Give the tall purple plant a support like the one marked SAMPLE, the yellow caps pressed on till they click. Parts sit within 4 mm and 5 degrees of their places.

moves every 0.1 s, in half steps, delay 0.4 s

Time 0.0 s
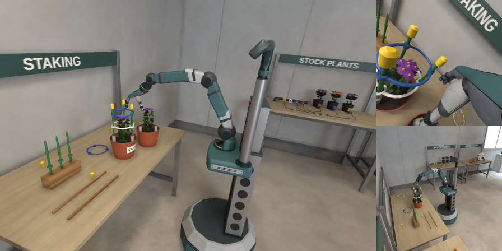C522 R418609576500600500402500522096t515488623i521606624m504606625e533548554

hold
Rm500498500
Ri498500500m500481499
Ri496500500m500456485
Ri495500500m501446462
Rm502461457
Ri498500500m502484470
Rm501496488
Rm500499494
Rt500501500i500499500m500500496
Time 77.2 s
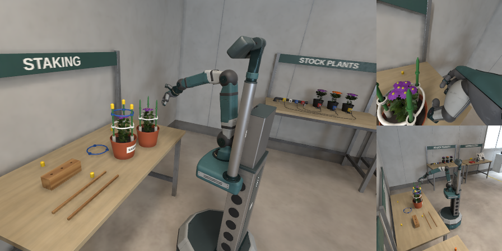C522 R462606607453588490478500598019t517523606i517571607m506543574e556540525

R528448575500518508500
R527450571500516506500
R524458560501514504500
R519468546500510503500
R510482524
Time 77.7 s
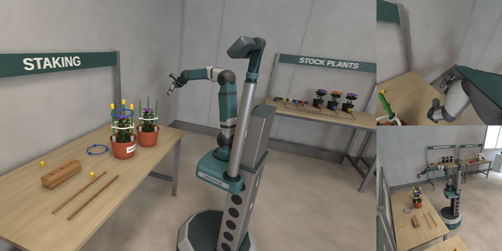C522 R468591628445583499498500600019t517523606i517571607m506543574e555541529

hold
hold
hold
R501500501 B500500501
B500500505
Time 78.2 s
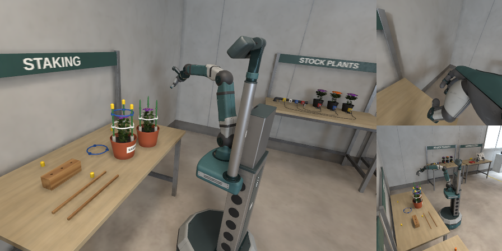C522 R472583640443582503506501600019t517523606i517571607m506543574e553542535

B500500511
B500500518
B500500524
R499500499 B500500530
B500500535
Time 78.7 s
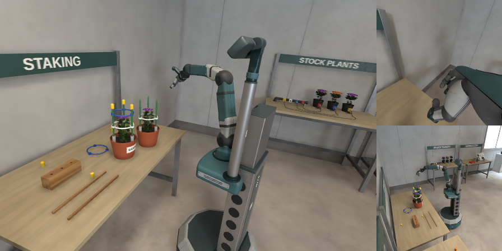C522 R471583639443582503506500600019t517523606i517571607m506543574e553542535

B500500540
B500500546
B500500551
B500500555
R499500499 B500500560
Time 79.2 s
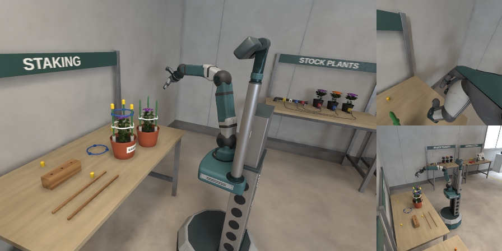C522 R460583628443582497496500600019t517523606i517571607m506543574e550542533

B500500565
B501500568
B501500571
R500500500 B500500575
B500500578
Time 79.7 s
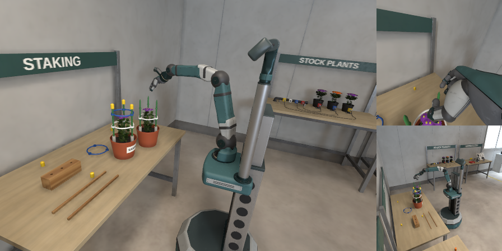C522 R436583599445582485474501597019t517523606i517571607m506543574e546542526

R501498499 B500500580
B500500583
B501500584
B501500585
B500500586
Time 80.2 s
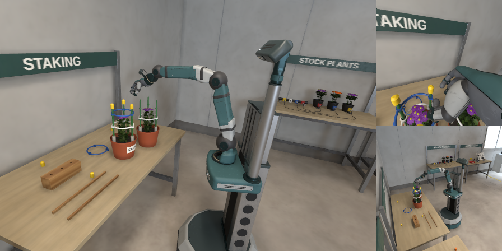C522 R416583556451582470449500586019t517523606i517571607m506543574e542542517

B500500587
B500500586
B501500586
B501500585
B500500584
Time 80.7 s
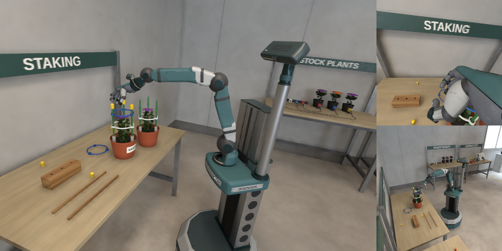C522 R409583502463582456424501565019t517523606i517571607m506543574e540542505

B500500583
B500500579
B500500577
B500500574
B500500571
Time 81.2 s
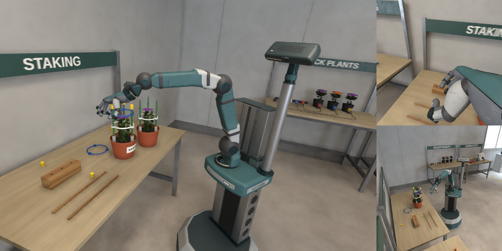C522 R419583449479582447408501538019t517523606i517571607m506543574e543542493

B501500567
B501500563
B500500559
R500500500 B500500554
B500500549
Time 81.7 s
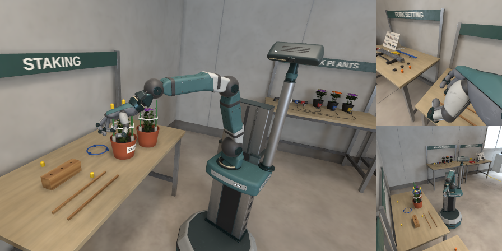C522 R442583407494582443401501511019t517523606i517571607m506543574e549542483

B500500544
R500500500 B500500539
B500500533
R499500501 B500499527
B500499521
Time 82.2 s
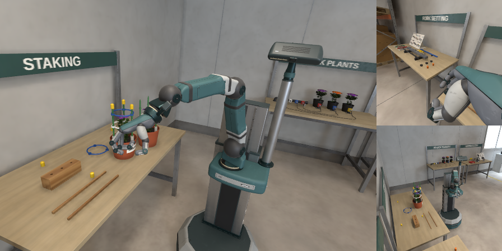C522 R465583381506582443400501490019t517523606i517571607m506543574e554542477

B500499516
R499500501 B500499510
B501499504
R500500500 B505499495
B513499485
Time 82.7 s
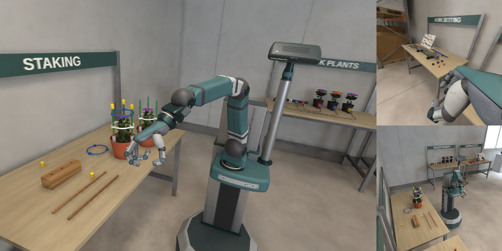C522 R478583370512582444402500480019t517523606i517571607m506543574e558542475

B523499475
R497502497500500500500 B532499468
B540498460
R497500500 B548498450
B555497443
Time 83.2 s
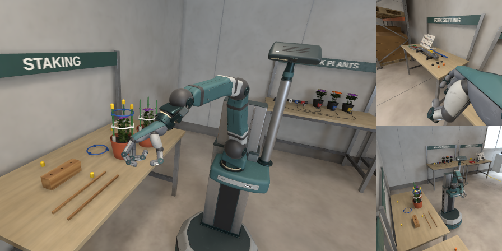C522 R474583369510582444402500482019t517523606i517571607m506543574e557542473

B560497436
R499500501 B564496430
B567495426
R497502500 B568495424
B569495425
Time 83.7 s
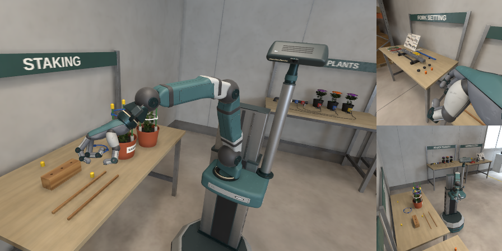C522 R440583368499582443400500501019t517523606i517571607m506543574e543542456

B568495426
B566495428
B562496432
B557496438
B551497445
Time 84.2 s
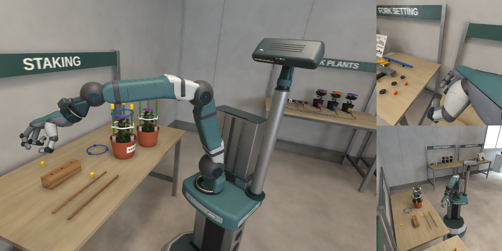C522 R391583379483582445404500529019t517523606i517571607m506543574e514542435

R503498503 B544498453
B536498463
R503498500 B527499471
B518499483
R504498499 B509499493
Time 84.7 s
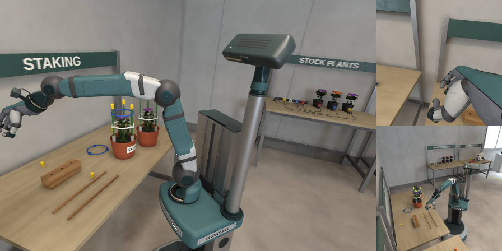C522 R352583400471582451414500552019t517523606i517571607m506543574e485542424

R503498500
hold
hold
hold
hold
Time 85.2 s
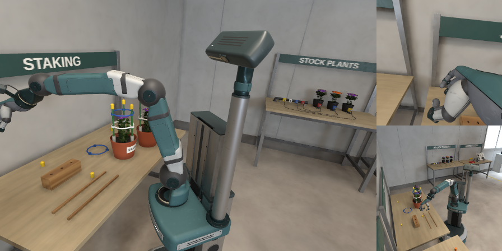C522 R341583407467582453418500558019t517523606i517571607m506543574e472542421

hold
hold
hold
hold
R504522530500506500500i500499500
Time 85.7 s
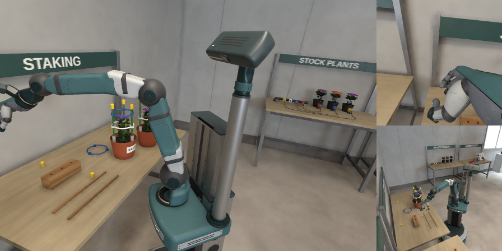C522 R341583408467582453419500558019t517523606i517571607m506543574e472542421

R506544561500512500500t500503499i500497499m500500499
R507554579500514500500t500501500i500499500m500501500
R507558585500516500500t500504499i500497499m500500498
R507560588500516500500t500499501i500500501m500500501
R508562592500516500500
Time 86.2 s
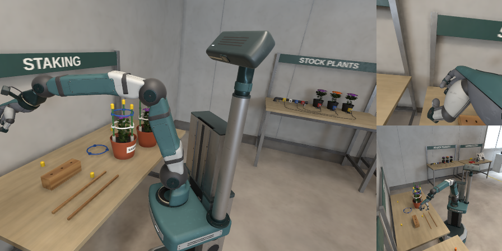C522 R341586412466582454420500560018t517524606i517571607m506543574e473542422

R508562592500518500500
R510562591500518500500t500499500
R510562591500516500500
R508560592500516500500
R508562592500516500500
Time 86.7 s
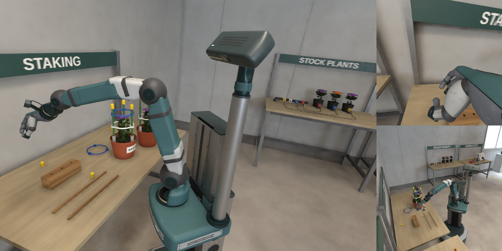C522 R343600433460582459429500570016t517525607i517569608m506543574e473542425

R508562592500516500500
R510562591501516501500
R510560591501516501500
R510560591500516500500
R510562591500516500500
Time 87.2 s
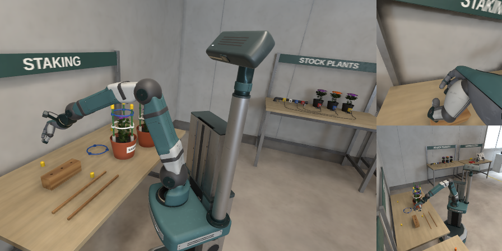C522 R344617456454582465441501581017t517524607i517569608m506543574e468544430

R510562591500514500500
R510560591501514501500
R510560591501514501500
R510560591500514500500
R510560591500514500500
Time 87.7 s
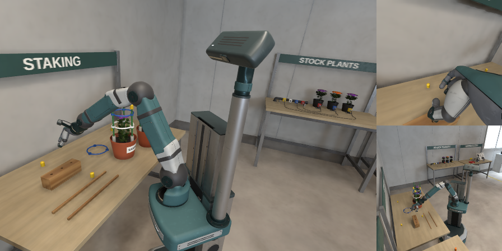C522 R346635482449581473454501589017t517524607i517569608m506543574e459549439

R510562591500514500500
R511562589501514501500
R510560588501512501500
R511560589501512501500
R510560591501512501500
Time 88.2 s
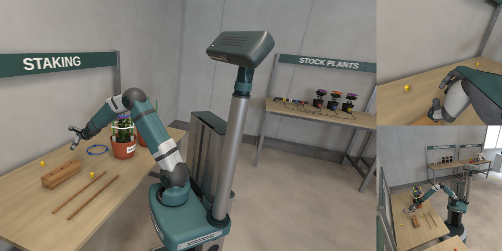C522 R348652506446581480466501594017t517524607i517569608m506543574e450558450

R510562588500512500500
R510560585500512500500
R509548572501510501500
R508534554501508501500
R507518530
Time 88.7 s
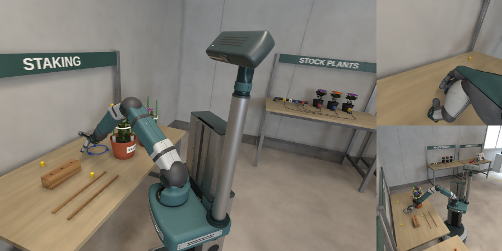C522 R350668529443581487477500597017t517524607i517569608m506543574e443572464

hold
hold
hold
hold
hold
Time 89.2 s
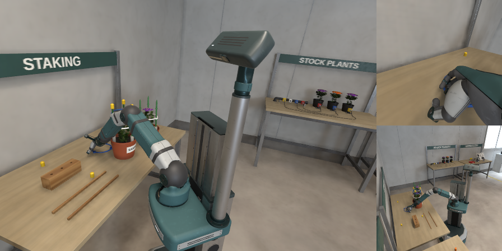C522 R351678543442581490484500599017t517524607i517569608m506543574e441584473

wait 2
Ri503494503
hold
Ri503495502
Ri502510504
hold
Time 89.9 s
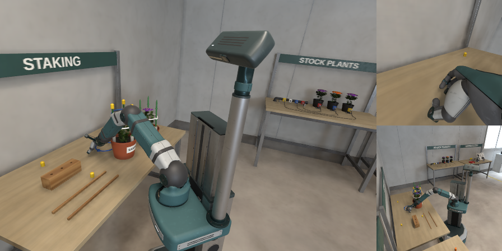C522 R351678543442581490484500599017t517524607i517569608m506543574e441584473

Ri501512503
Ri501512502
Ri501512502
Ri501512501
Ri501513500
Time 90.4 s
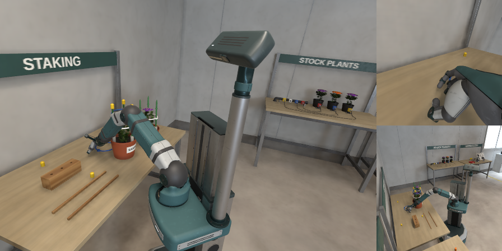C522 R351678543442581490484500599018t517524607i521572614m506543574e441584473

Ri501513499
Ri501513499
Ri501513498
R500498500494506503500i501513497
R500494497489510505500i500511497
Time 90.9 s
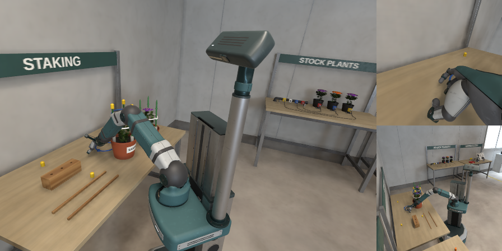C522 R351678543442581490484500599028t517524607i523591617m506543574e441584473

R501492496484514507500i500508498
R501492496484514507500i500506499
R501494496484514507500i500505499
R501494496486514505500i501505499
R501492496486514505500i501505499
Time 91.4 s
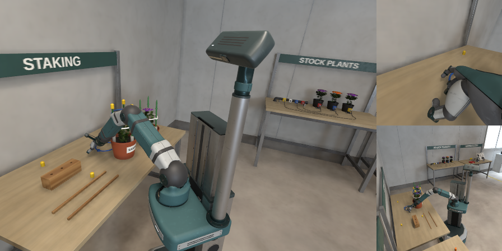C522 R351678543441580490486503599038t517524607i524610614m506543574e441584473

R501492496486514505500i500505499
R501492496486514505500i500504499
R500492494487514507500i500505498
R500494494487514507500i500505498
R501494496486514505500i500505498
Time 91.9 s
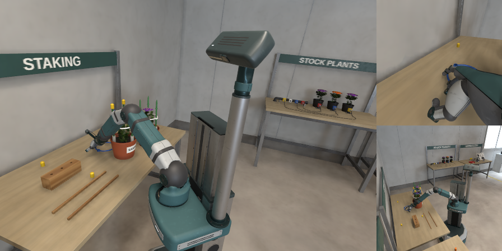C522 R351675542434574487500518598043t517524607i525622612m506543574e441582472

R501494496486516505500i500504498
R500492494486516505500i501505497
R500492494486514505500i501505497
R501492496486514505500i501505497
R501494496487514504500i500503497
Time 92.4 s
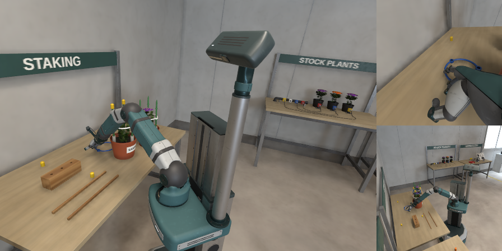C522 R351674541428568486510529595047t517524607i525629609m506543574e442580471

R501494496490512504500
R500496497494506503500i500504496
hold
hold
Ri500500499
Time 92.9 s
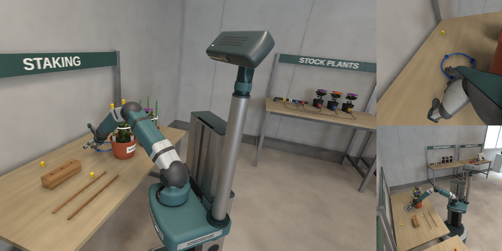C522 R351671540423562488522544587051t517524607i526637604m506543574e442579470

hold
Ri500498502
hold
hold
R501500499
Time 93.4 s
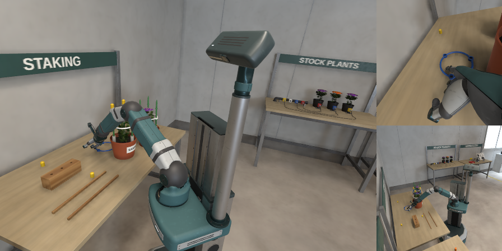C522 R351671539422561489524546585053t517524607i526640601m506543574e442578470

hold
hold
hold
R503512509500502500500
R505522514
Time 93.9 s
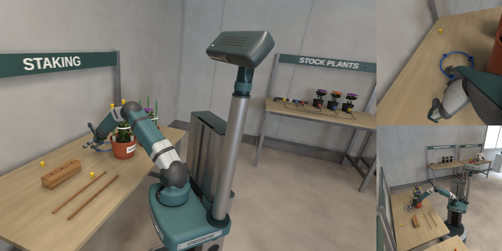C522 R352671539422561489524546585052t517524607i526638603m506543574e442578470

R503526511500502500500
R500520503
R500514497500500500500
R496506493
R490500487500498500500
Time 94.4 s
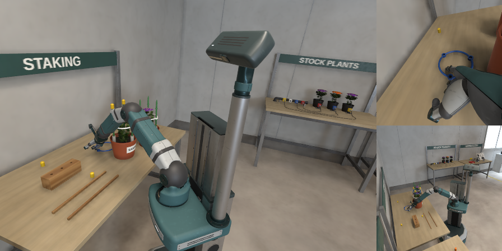C522 R352674541422561490525546585052t517524607i526638603m506543574e442580471

R485498479500496500500
R481498471500494500500
R478500466500494500500
R475500460500492500500
R474500459500492500500
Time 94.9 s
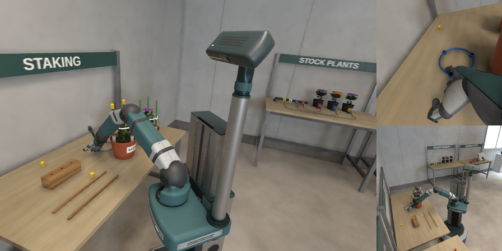C522 R351676540422561489524546585052t517524607i526638603m506543574e441582471

R472500460500492500500
R472500460500492500500
R477500464500494500500
R482500470500496500500
R488496481
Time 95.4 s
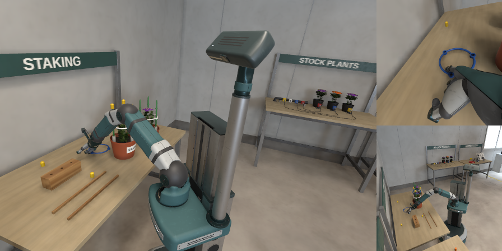C522 R345676529423561484518546587052t517524607i526638603m506543574e438581468

R494490491500498500500
R499472499
R503460503500500500500
R503470503
R501490501
